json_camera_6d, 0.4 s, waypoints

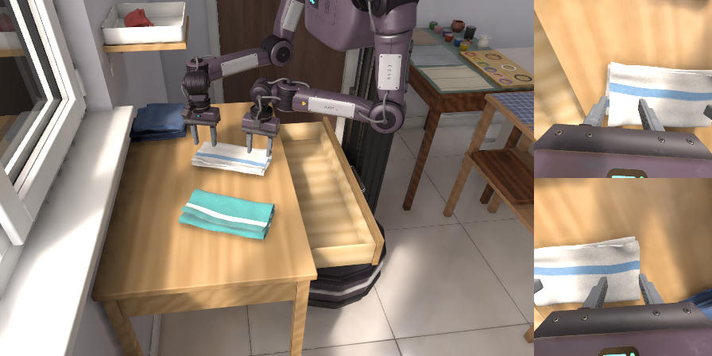R -207 -122 1336, 3 82 58, -97 -12 22, 53. L -26 -89 1299, -7 80 60, -97 -20 16, 53. Base. Camera 1577, 0 -77 -64
{"right": {"position": [-0.207, -0.122, 1.336], "rotation": [-0.251, 0.566, -0.785, -0.967, -0.118, 0.224], "gripper": 0.053}, "left": {"position": [-0.026, -0.089, 1.299], "rotation": [-0.249, 0.570, -0.783, -0.966, -0.202, 0.160], "gripper": 0.053}, "base": [0.000, 0.000, 0.000]}

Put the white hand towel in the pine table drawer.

{"right": {"position": [-0.210, -0.098, 1.358], "rotation": [-0.252, 0.573, -0.780, -0.967, -0.123, 0.222], "gripper": 0.044}, "left": {"position": [-0.029, -0.064, 1.320], "rotation": [-0.250, 0.575, -0.779, -0.966, -0.201, 0.163], "gripper": 0.047}, "base": [0.000, 0.000, 0.000]}
